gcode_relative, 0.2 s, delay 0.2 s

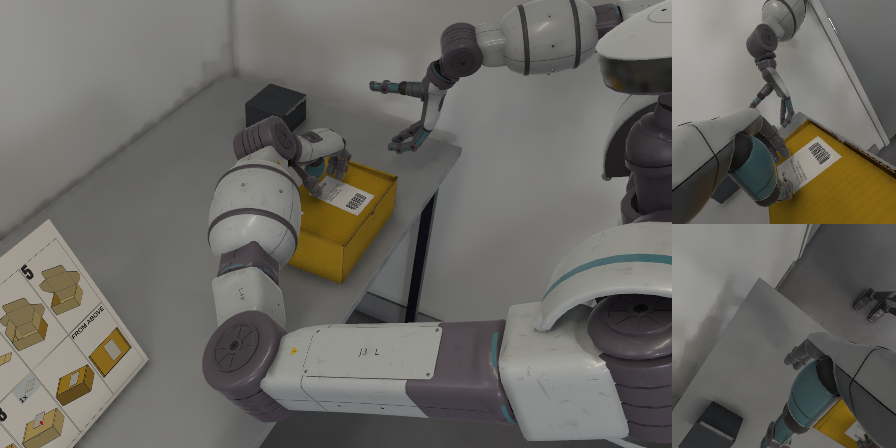R 653 -563 948, 89 5 -45, -45 0 -89, 119, tips 21 -14 152, 30 128 154, 6 130 155. L 669 -302 928, 1 -32 -95, 19 93 -31, 36, tips 16 -29 153, 30 -86 155, 6 -86 155. Base. Camera 156 753 1810, 32 -69 -65, -89 -45 4

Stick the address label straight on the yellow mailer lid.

T2 G91 G1 X-8.5 Y0.2 Z-0.4 A0.0 B0.0 C0.0 S41.3
T2 M100 (thumb) 1.7 -0.6 0.2
